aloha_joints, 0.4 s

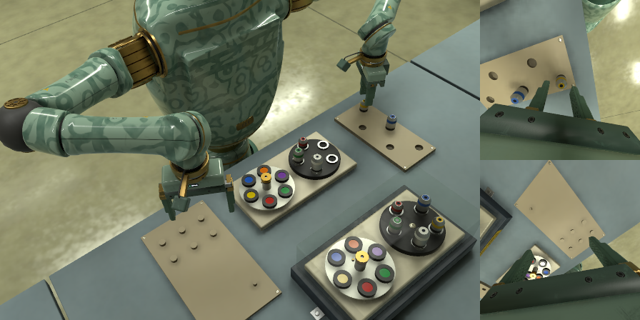R joints 130 62 -114 116 -109 106 -133, 431 -298 1043, 0 0 -100, -49 -87 0, 108. L joints 118 82 -123 142 108 -95 -32, 310 317 917, 0 0 -100, -86 51 0, 40. Torso joints 300. Camera 936 -494 1764, -58 34 -74, 58 81 -8
[2.053, 1.426, -2.153, 2.480, 1.888, -1.651, -0.553, 0.37, 2.264, 1.080, -1.984, 2.027, -1.905, 1.850, -2.321, 0.98, 0.300]

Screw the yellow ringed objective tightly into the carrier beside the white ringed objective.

[1.969, 1.416, -2.178, 2.458, 1.767, -1.567, -0.571, 0.37, 2.261, 1.079, -1.985, 2.026, -1.906, 1.848, -2.320, 0.98, 0.300]
